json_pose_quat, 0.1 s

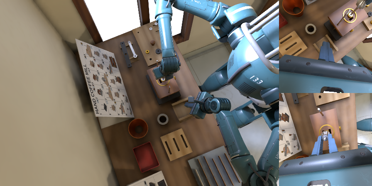R 394 -177 202, 0 -26 -97, -100 0 0, 17. L 350 9 186, 36 -41 -84, -74 -67 1, 0. Base. Camera 576 215 1241, -3 -31 -95, -93 37 -9
{"right": {"position": [0.394, -0.177, 0.202], "rotation": [0.090, 0.702, -0.700, 0.093], "gripper": 0.017}, "left": {"position": [0.350, 0.009, 0.186], "rotation": [0.118, 0.876, -0.389, 0.259], "gripper": 0.000}, "base": [0.000, 0.000, 0.000]}

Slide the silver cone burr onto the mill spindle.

{"right": {"position": [0.394, -0.177, 0.197], "rotation": [0.090, 0.702, -0.701, 0.093], "gripper": 0.007}, "left": {"position": [0.351, 0.009, 0.186], "gripper": 0.001}}
